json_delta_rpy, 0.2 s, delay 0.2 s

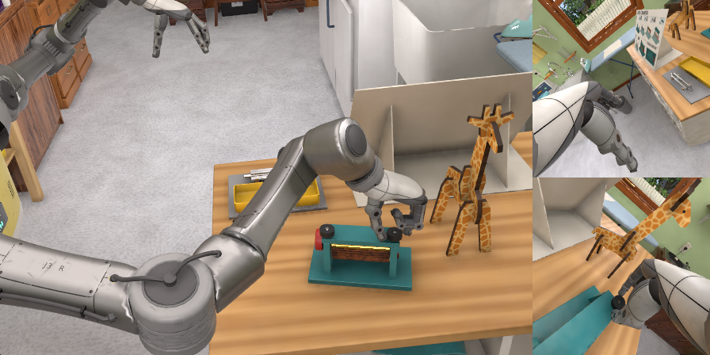R 816 -168 112, 0 1 -100, 100 1 0, 17, tips 15 27 134, 17 74 136, 7 47 80, -11 43 71. L 490 464 266, 0 0 -100, -100 0 0, 104, tips 9 10 133, 25 -112 135, 6 -113 135, -11 -113 131. Camera 510 -903 758, 10 83 -55, 98 -17 -8

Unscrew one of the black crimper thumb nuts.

{"right": {"position": {"x": 0.0, "y": -0.1, "z": 0.0}, "grip": 0.08, "thumb": {"thumb_x": -0.6, "thumb_y": 2.3, "thumb_z": -0.8}, "index": {"index_x": 0.1, "index_y": -1.8, "index_z": -0.6}, "middle": {"middle_x": 0.0, "middle_y": -0.1, "middle_z": -1.1}}, "left": {"position": {"x": 0.1, "y": -0.1, "z": 0.0}}}
